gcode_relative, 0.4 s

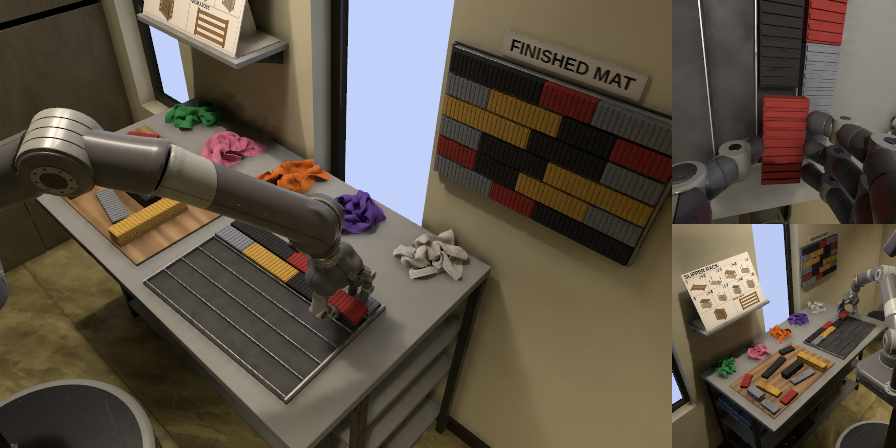R 728 -353 68, 27 8 -96, 92 25 29, 38, tips 0 -32 175, 30 30 178, 0 30 178, -30 30 178. Base. Camera 292 -976 955, 42 62 -66, 83 -55 1

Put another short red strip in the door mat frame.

G91 G1 X-0.5 Y0.3 Z-14.3 A0.2 B-0.7 C0.0 S23.6
